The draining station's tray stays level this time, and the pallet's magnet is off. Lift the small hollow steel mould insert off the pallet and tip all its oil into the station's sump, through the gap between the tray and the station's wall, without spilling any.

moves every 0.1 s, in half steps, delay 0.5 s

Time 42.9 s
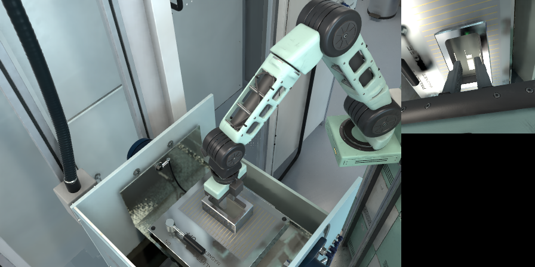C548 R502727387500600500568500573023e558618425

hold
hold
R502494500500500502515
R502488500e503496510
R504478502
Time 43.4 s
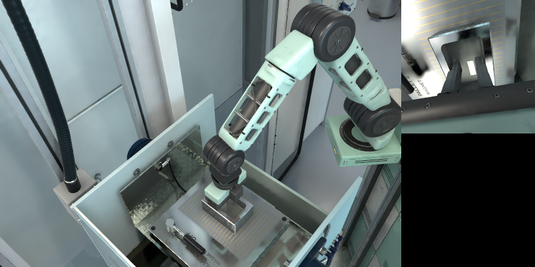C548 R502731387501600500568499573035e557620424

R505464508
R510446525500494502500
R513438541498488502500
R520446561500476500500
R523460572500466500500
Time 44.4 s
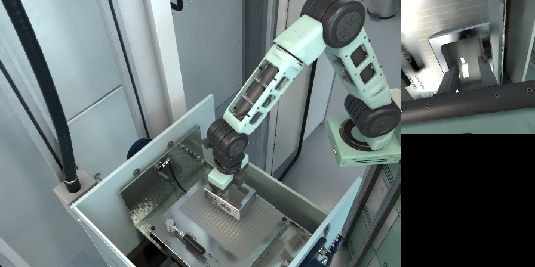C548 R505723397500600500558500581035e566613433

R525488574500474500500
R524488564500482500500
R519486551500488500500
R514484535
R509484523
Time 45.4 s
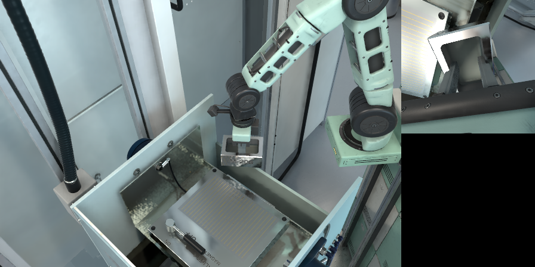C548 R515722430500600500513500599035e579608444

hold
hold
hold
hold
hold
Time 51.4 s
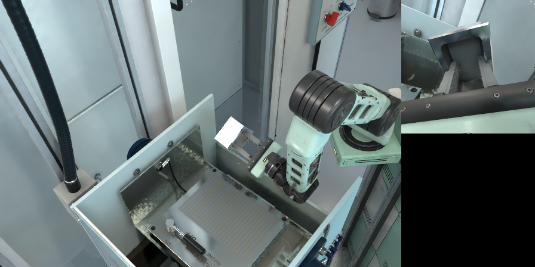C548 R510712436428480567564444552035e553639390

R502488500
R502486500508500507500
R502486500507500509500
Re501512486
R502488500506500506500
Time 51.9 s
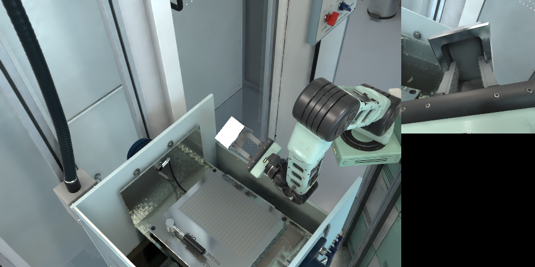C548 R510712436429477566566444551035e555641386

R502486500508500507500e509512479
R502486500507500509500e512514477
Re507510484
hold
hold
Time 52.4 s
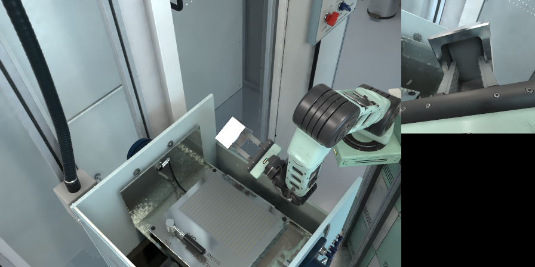C548 R510712436429474566567445550035e555643384

hold
hold
hold
hold
hold
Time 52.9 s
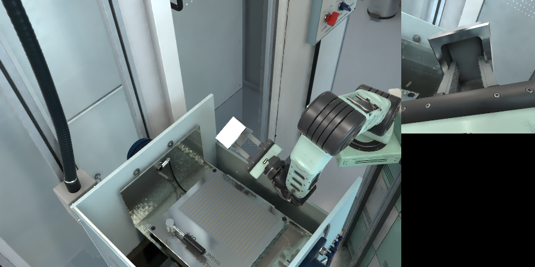C548 R510712436430471565568445549035e557645382

hold
hold
hold
hold
hold
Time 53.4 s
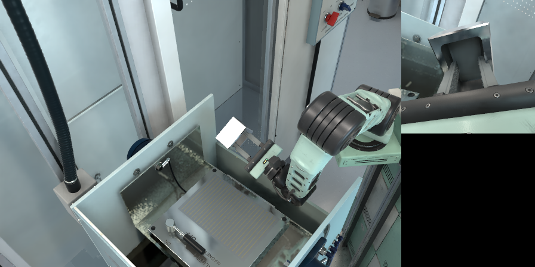C548 R510712436430471565568445549035e557645382

hold
hold
hold
hold
hold
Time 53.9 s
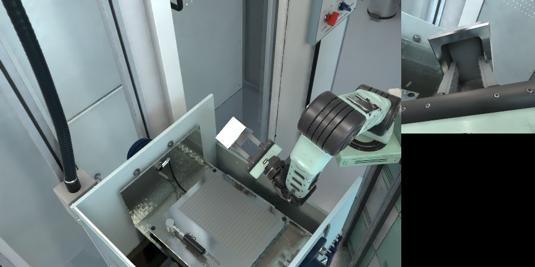C548 R510712436430471565568445549035e557645382

hold
hold
hold
hold
hold
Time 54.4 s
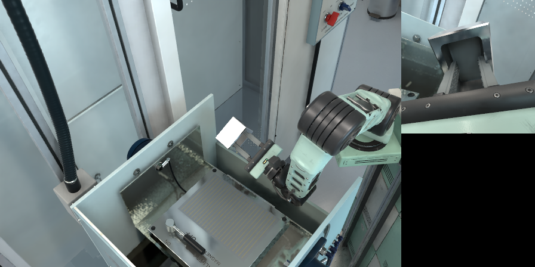C548 R510712436430471565568445549035e557645382

hold
hold
hold
hold
hold
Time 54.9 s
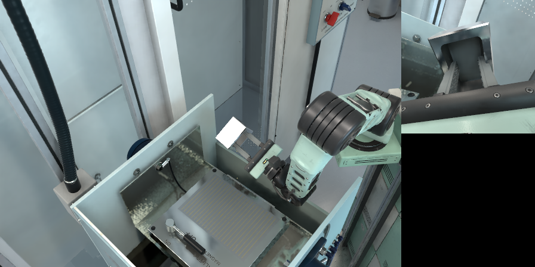C548 R510712436430471565568445549035e557645382

hold
hold
hold
hold
hold
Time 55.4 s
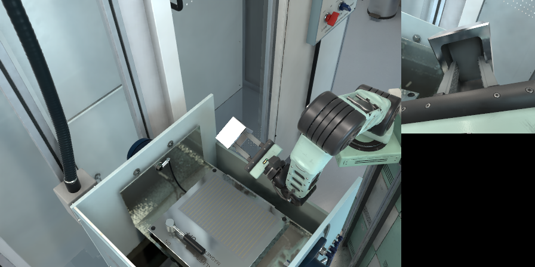C548 R510712436430471565568445549035e557645382

hold
hold
hold
hold
R502490500500500500500
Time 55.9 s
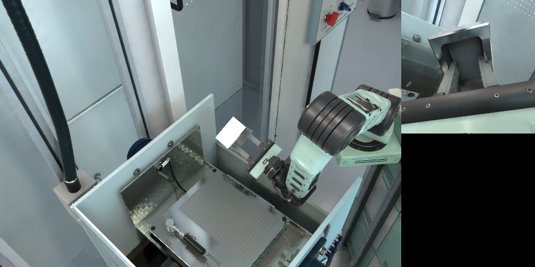C548 R510712436430471565568445549035e557645382

R502492500496500496500
R500492502491500489500
R500494502485500485500
R500496502481500481500
R502498500479500479500
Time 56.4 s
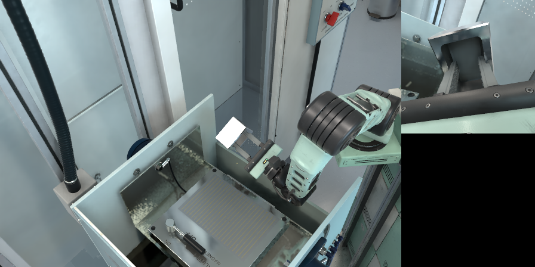C548 R510712436430472565568445549035e557644382

R502498500478500476500
R502498498476500476500
R502498498478500476500
R502498498478500476500
R504498498478500476500
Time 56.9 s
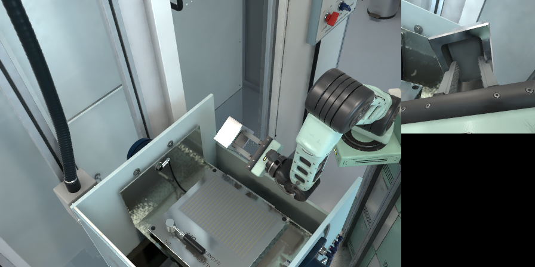C548 R510713436427494568558442558035e563630392

R504496496477498478500
R506496494477500478500
R507496492478500476500
R507496492478500476500
R506494494478500476500
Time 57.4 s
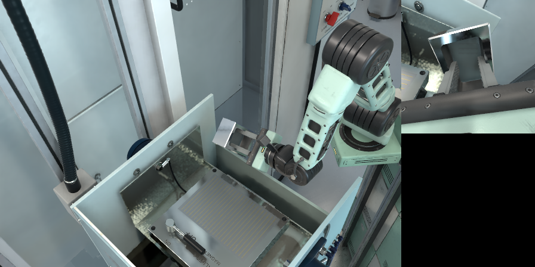C548 R510716436430530565543445571035e573615411

R508494495478500476500
R509494493478500476500
R509494491478500476500
R507492490476500476500
R509490491476500476500
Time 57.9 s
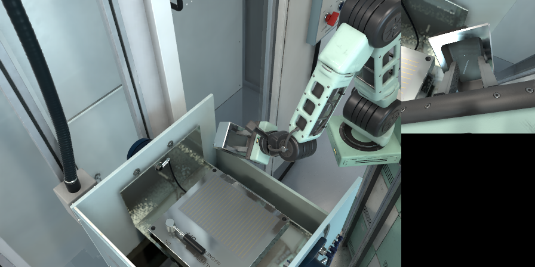C548 R511719435442561554530454584035e583608425

R509488491476500476500
R509488489476498476500
R507488488476498476500
R507488484476500476500
R505488480476504476500
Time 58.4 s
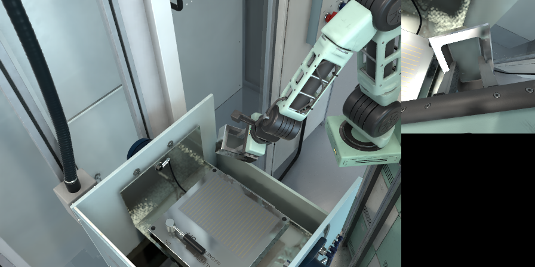C548 R512721434462585537521469593035e587606432

R504486474476506476500
R500484470477510478500
R493484455483520485500
R486484439490530493500
R481482425498536498500
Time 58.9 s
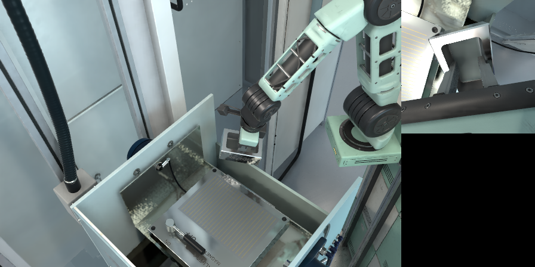C548 R514722432484598515515488598035e584606436

R477480418500538500500
R474482412500538500500
R474484410500538502500
R474488406500536502500
R474494410500532502500
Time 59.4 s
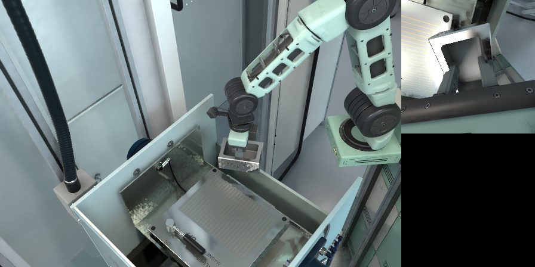C548 R512722421500600500531500595035e577609434

R477502422500524500500
R484510441500514500500
R490516463
R495516480
R499512492
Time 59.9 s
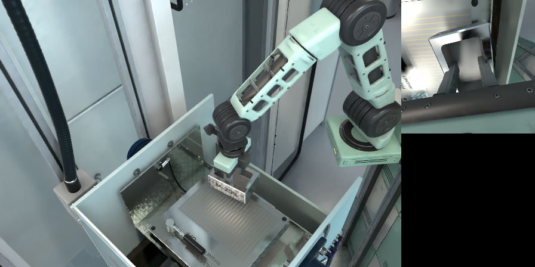C548 R505721399500600500561500579035e569613423

R500508496
R502504500
R502500500
hold
hold
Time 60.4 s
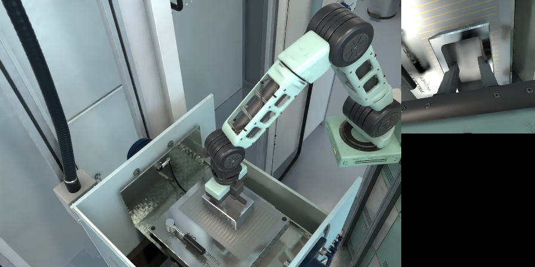C548 R502729387500600500568500573035e563618417

hold
hold
R502498500500500500488
hold
hold
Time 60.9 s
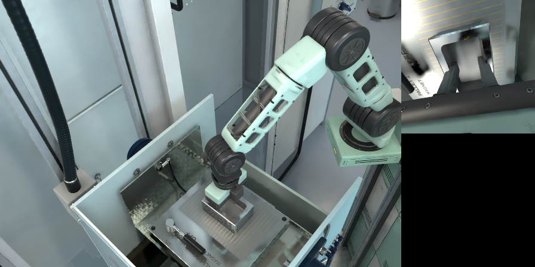C548 R502731387500600500568500573035e562619416

hold
hold
R504490500
R504478500
R504458500
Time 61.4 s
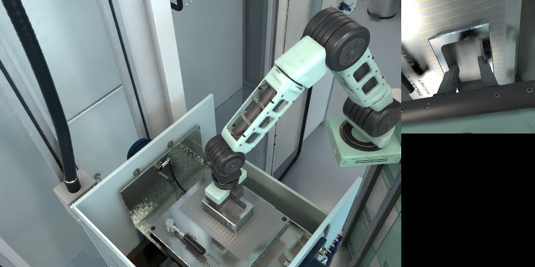C548 R501731387500600500568500573023e562619416

R506436502
R511418509
R515406515500500500540
R522404524500500500540
R532406530500500500540
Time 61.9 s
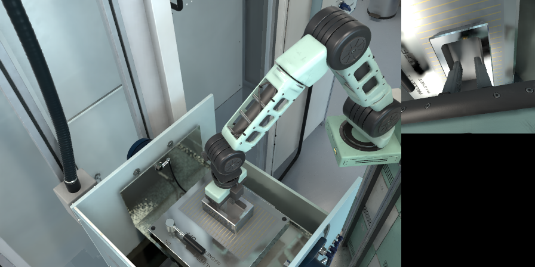C548 R502728387500600500568500573023e564617417

R538420537500500498540
R539434541500500498540
R536452536500500500540
R528468526500500500540
R517484515502500500511
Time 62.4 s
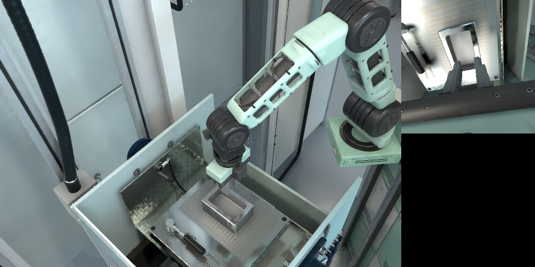C548 R505707391499600500568501573044e577610425

hold
R504498500
hold
hold
hold
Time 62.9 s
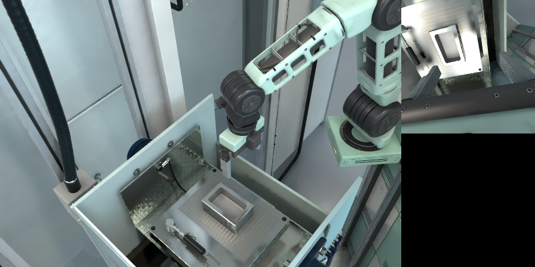C548 R513693399500600500568501573110e587606432

hold
hold
hold
hold
hold
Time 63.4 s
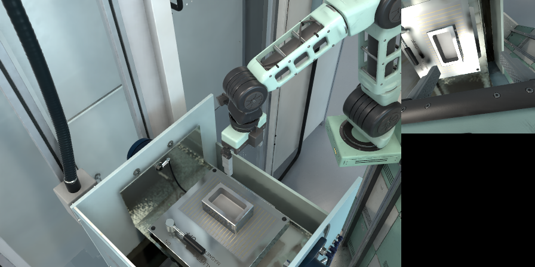C548 R514693400499600500568500573110e588606432

hold
hold
hold
hold
hold
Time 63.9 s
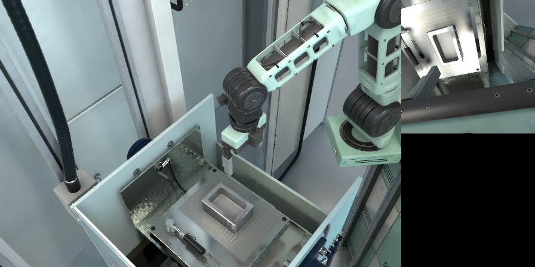C548 R514693400500600500568500573110e588606432

hold
hold
hold
hold
hold
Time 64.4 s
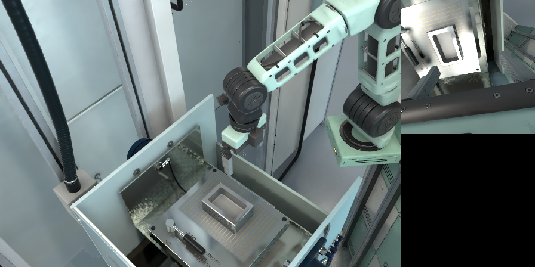C548 R514693400500600500568500573110e588606432

hold
hold
hold
hold
hold
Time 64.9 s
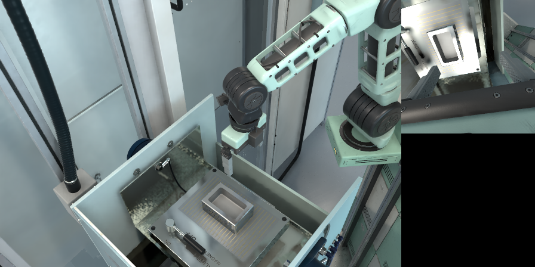C548 R514693400500600500568500573110e588606432

done
